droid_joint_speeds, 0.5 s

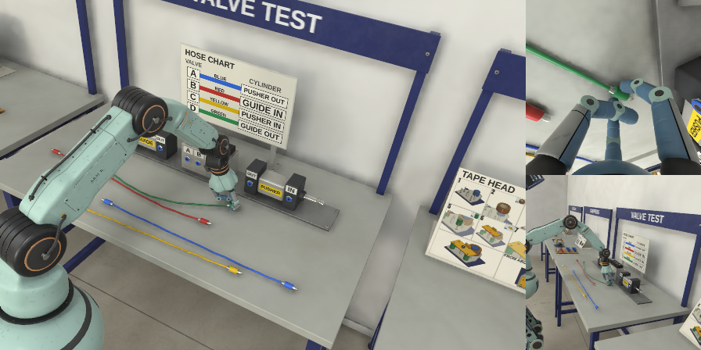R joints 10 47 81 -15 35 55, 602 -154 16, 15 -20 -97, 58 -78 25, 26, tips 0 25 112, 17 10 147, -17 10 147. Torso joints 291. Base. Camera -435 -690 1032, 74 30 -60, 45 -89 11

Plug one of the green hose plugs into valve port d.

[-0.02, 0.02, -0.03, -0.04, 0.05, 0.21, 0.82, 0.000, 0.000, 0.004, 0.000, 0.000, 0.000, 0.000, 0.000, 0.000, 0.000, 0.000, 0.000, 0.000]
